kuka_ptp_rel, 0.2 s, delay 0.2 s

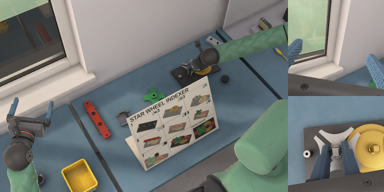R joints 99 55 -121 117 -131 52 73, 774 -266 82, 53 6 -85, 12 -99 1, 20. L joints 5 64 31 119 -78 49 -21, 661 533 537, 82 -57 -7, -57 -81 -10, 110. Torso joints 731. Base. Camera -133 554 1647, 47 -27 -84, -52 -85 -1

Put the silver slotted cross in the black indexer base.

R: PTP_REL {A1 -0.31, A2 -0.01, A3 -0.05, A4 -0.43, A5 0.61, A6 -0.63, A7 -0.94}
R: GRIP(0.0)
